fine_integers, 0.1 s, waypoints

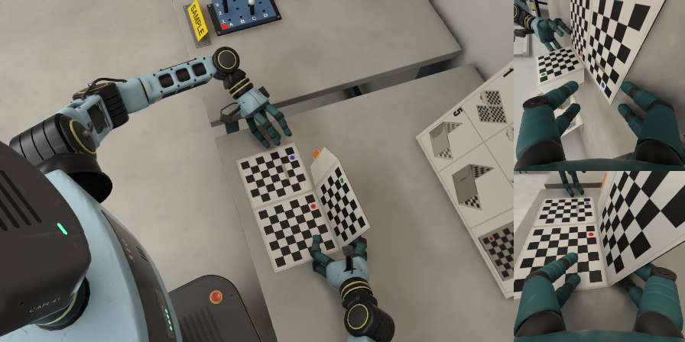R 463 -7 30, 23 80 -55, 97 -26 2, 58, tips 19 -37 131, 19 37 131, -19 36 131, -19 -37 131. L 471 287 43, 21 -84 -50, -12 48 -87, 57, tips 19 37 131, 19 -37 131, -19 -37 131, -19 36 131. Base. Camera 236 -164 938, 15 40 -91, 89 -44 -4
46311,-701,3013,-18627,-14485,-10266,5756,1857,-3674,13127,1857,3701,13115,-1857,3647,13113,-1857,-3706,13133,47060,28691,4307,-3207,25968,-15054,5741,1877,3707,13129,1857,-3654,13136,-1857,-3678,13105,-1857,3649,13111,0,0,0

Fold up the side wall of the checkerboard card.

46376,-573,2147,-18720,-14501,-10510,5555,1857,-3692,13128,1857,3522,13143,-1857,3733,13069,-1857,-3638,13128,46970,27624,3950,-3225,25989,-15025,5795,1872,3671,13150,1857,-3691,13138,-1857,-3690,13139,-1857,3678,13135,75,30,-4
